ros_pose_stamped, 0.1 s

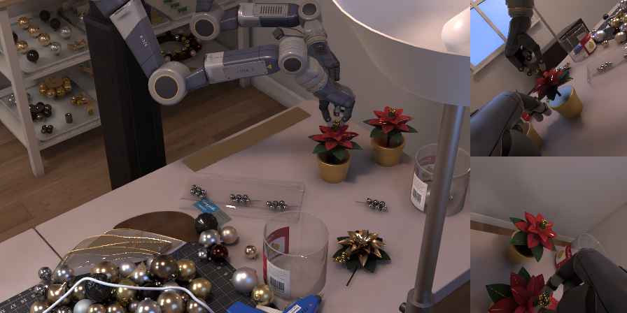R 580 59 171, 1 1 -100, 73 69 1, 5, tips 16 32 124, 16 59 126, 6 45 63, -11 43 56, -22 42 51. L 436 203 124, 28 -25 -93, -69 61 -38, 88, tips 15 5 124, 24 -98 126, 6 -98 126, -10 -40 66, -22 -39 59. Base. Camera 1375 -1289 1234, -51 61 -60, 78 62 -3
right_pose: {position: {x: 0.5802, y: 0.0592, z: 0.1706}, orientation: {x: 0.396, y: 0.918, z: 0.006, w: 0.002}}
right_gripper: {position: 0.0050}
right_thumb: {thumb_x: 0.0160, thumb_y: 0.0322, thumb_z: 0.1242}
right_index: {index_x: 0.0163, index_y: 0.0595, index_z: 0.1255}
right_middle: {middle_x: 0.0064, middle_y: 0.0449, middle_z: 0.0631}
right_ring: {ring_x: -0.0106, ring_y: 0.0427, ring_z: 0.0556}
right_little: {little_x: -0.0221, little_y: 0.0421, little_z: 0.0510}
left_pose: {position: {x: 0.4364, y: 0.2034, z: 0.1238}, orientation: {x: -0.402, y: 0.895, z: -0.175, w: 0.078}}
left_gripper: {position: 0.0885}
left_thumb: {thumb_x: 0.0145, thumb_y: 0.0053, thumb_z: 0.1243}
left_index: {index_x: 0.0240, index_y: -0.0980, index_z: 0.1259}
left_middle: {middle_x: 0.0062, middle_y: -0.0982, middle_z: 0.1256}
left_ring: {ring_x: -0.0099, ring_y: -0.0399, ring_z: 0.0657}
left_little: {little_x: -0.0217, little_y: -0.0389, little_z: 0.0592}
base: {forward: 0.0000, left: 0.0000, turn_left: 0.000}

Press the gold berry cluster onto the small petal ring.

right_pose: {position: {x: 0.5801, y: 0.0593, z: 0.1695}, orientation: {x: 0.396, y: 0.918, z: 0.006, w: 0.002}}
right_gripper: {position: 0.0000}
right_thumb: {thumb_x: 0.0172, thumb_y: 0.0421, thumb_z: 0.1213}
right_index: {index_x: 0.0177, index_y: 0.0490, index_z: 0.1222}
right_ring: {ring_x: -0.0108, ring_y: 0.0429, ring_z: 0.0552}
right_little: {little_x: -0.0216, little_y: 0.0421, little_z: 0.0511}
left_pose: {position: {x: 0.4363, y: 0.2033, z: 0.1239}, orientation: {x: -0.402, y: 0.895, z: -0.175, w: 0.078}}
left_thumb: {thumb_x: 0.0146, thumb_y: 0.0058, thumb_z: 0.1243}
left_index: {index_x: 0.0240, index_y: -0.0981, index_z: 0.1259}
left_middle: {middle_x: 0.0061, middle_y: -0.0989, middle_z: 0.1255}
left_ring: {ring_x: -0.0099, ring_y: -0.0399, ring_z: 0.0658}
left_little: {little_x: -0.0216, little_y: -0.0388, little_z: 0.0592}
